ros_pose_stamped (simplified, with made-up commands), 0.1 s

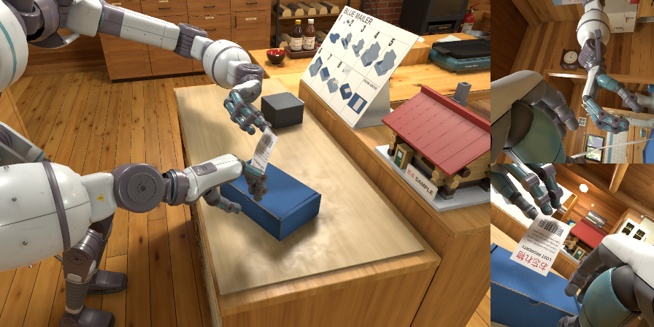R 666 -342 894, 47 24 -85, 75 40 53, 31, tips 22 32 153, 30 83 155, 6 83 154. L 703 -179 975, 48 -82 -31, 61 57 -55, 40, tips 21 -28 153, 30 -88 155, 5 -88 154. Base. Camera 675 -920 1388, -1 82 -57, 100 0 -1
right_pose: {position: {x: 0.6660, y: -0.3416, z: 0.8941}, orientation: {x: 0.496, y: 0.824, z: 0.234, w: 0.143}}
right_gripper: {position: 0.0305}
right_thumb: {thumb_x: 0.0218, thumb_y: 0.0324, thumb_z: 0.1534}
right_index: {index_x: 0.0300, index_y: 0.0833, index_z: 0.1545}
right_middle: {middle_x: 0.0058, middle_y: 0.0833, middle_z: 0.1543}
left_pose: {position: {x: 0.7025, y: -0.1785, z: 0.9748}, orientation: {x: 0.167, y: 0.793, z: -0.431, w: 0.396}}
left_gripper: {position: 0.0398}
left_thumb: {thumb_x: 0.0214, thumb_y: -0.0278, thumb_z: 0.1527}
left_index: {index_x: 0.0300, index_y: -0.0880, index_z: 0.1546}
left_middle: {middle_x: 0.0054, middle_y: -0.0881, middle_z: 0.1545}
base: {forward: 0.0000, left: 0.0000, turn_left: 0.000}

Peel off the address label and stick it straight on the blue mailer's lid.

right_pose: {position: {x: 0.6624, y: -0.3503, z: 0.8930}, orientation: {x: 0.502, y: 0.812, z: 0.252, w: 0.158}}
right_gripper: {position: 0.0300}
right_thumb: {thumb_x: 0.0216, thumb_y: 0.0319, thumb_z: 0.1532}
right_index: {index_x: 0.0299, index_y: 0.0832, index_z: 0.1546}
right_middle: {middle_x: 0.0058, middle_y: 0.0829, middle_z: 0.1543}
left_pose: {position: {x: 0.7049, y: -0.1861, z: 0.9747}, orientation: {x: 0.137, y: 0.808, z: -0.432, w: 0.376}}
left_gripper: {position: 0.0400}
left_thumb: {thumb_x: 0.0213, thumb_y: -0.0277, thumb_z: 0.1526}
left_index: {index_x: 0.0300, index_y: -0.0888, index_z: 0.1544}
left_middle: {middle_x: 0.0055, middle_y: -0.0876, middle_z: 0.1543}
base: {forward: 0.0000, left: -0.0001, turn_left: 0.000}
